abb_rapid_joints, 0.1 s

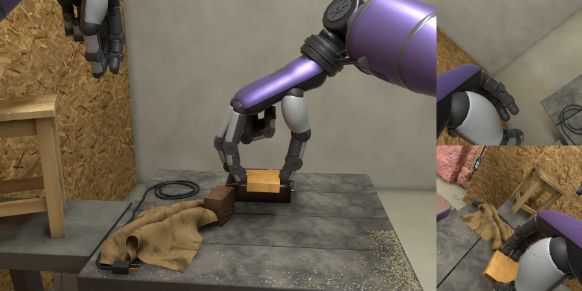R joints 44 28 -37 86 79 -83 -63, 720 -195 112, -1 6 -100, -9 99 6, 63, tips 27 36 218, 42 124 219, 11 125 219, -17 72 103, -38 72 93. L joints 46 6 -25 103 7 -103 26, 846 170 316, 0 0 -100, -100 0 0, 32, tips 26 -52 218, 42 -111 219, 11 -111 219, -17 -70 115, -37 -69 104. Torso joints 357. Camera -192 -238 438, 95 14 -28, 14 -99 -3
T_ROB_R: MoveAbsJ [43.5,28.5,-37.0,86.4,79.3,-83.3,-62.8], vmax, fine, tool0;
T_ROB_R: g_MoveTo 62.8;
T_ROB_R: Set_thumb [26.5,35.5,217.6];
T_ROB_R: Set_index [41.9,123.7,219.3];
T_ROB_R: Set_middle [11.3,125.3,219.0];
T_ROB_R: Set_ring [-16.9,71.6,102.9];
T_ROB_R: Set_little [-37.5,71.6,93.2];
T_ROB_L: MoveAbsJ [46.4,6.3,-24.8,103.1,7.2,-103.1,26.3], vmax, fine, tool0;
T_ROB_L: g_MoveTo 32.2;
T_ROB_L: Set_thumb [26.1,-52.4,218.0];
T_ROB_L: Set_index [41.6,-111.0,219.2];
T_ROB_L: Set_middle [10.7,-110.5,219.2];
T_ROB_L: Set_ring [-17.4,-70.1,115.3];
T_ROB_L: Set_little [-37.2,-68.6,104.1];
Set_torso [357.2];

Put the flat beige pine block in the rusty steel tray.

T_ROB_R: MoveAbsJ [46.0,25.2,-34.8,77.3,82.5,-82.2,-67.8], vmax, fine, tool0;
T_ROB_R: g_MoveTo 47.8;
T_ROB_R: Set_thumb [28.4,58.7,213.4];
T_ROB_R: Set_index [40.6,112.2,217.2];
T_ROB_R: Set_middle [10.9,113.7,215.9];
T_ROB_R: Set_ring [-17.9,72.4,98.7];
T_ROB_R: Set_little [-37.3,72.4,89.8];
T_ROB_L: MoveAbsJ [46.5,6.3,-24.8,103.0,7.3,-103.1,26.3], vmax, fine, tool0;
T_ROB_L: g_MoveTo 31.9;
T_ROB_L: Set_thumb [26.1,-52.5,218.0];
T_ROB_L: Set_index [41.9,-111.4,219.8];
T_ROB_L: Set_middle [10.7,-110.1,219.4];
T_ROB_L: Set_ring [-17.5,-70.1,115.3];
T_ROB_L: Set_little [-37.2,-68.5,104.1];
